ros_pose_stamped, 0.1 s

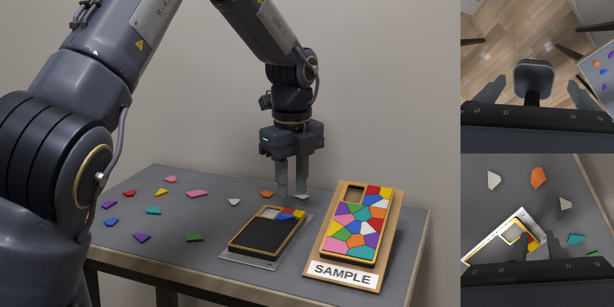R 313 -625 52, 0 -4 -100, 17 -98 4, 32. L 446 -7 251, 0 0 -100, 0 -100 0, 110. Base. Camera -485 -191 437, 88 -35 -33, -37 -93 0
right_pose: {position: {x: 0.3125, y: -0.6252, z: 0.0521}, orientation: {x: 0.996, y: 0.088, z: -0.001, w: 0.022}}
right_gripper: {position: 0.0317}
left_pose: {position: {x: 0.4458, y: -0.0075, z: 0.2506}, orientation: {x: -1.000, y: 0.000, z: 0.001, w: 0.001}}
left_gripper: {position: 0.1100}
base: {forward: 0.0000, left: 0.0000, turn_left: 0.000}

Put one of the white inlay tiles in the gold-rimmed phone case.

right_pose: {position: {x: 0.3452, y: -0.6573, z: 0.0458}, orientation: {x: 0.990, y: 0.144, z: 0.002, w: 0.009}}
left_pose: {position: {x: 0.4460, y: -0.0076, z: 0.2506}, orientation: {x: -1.000, y: 0.000, z: 0.000, w: 0.000}}
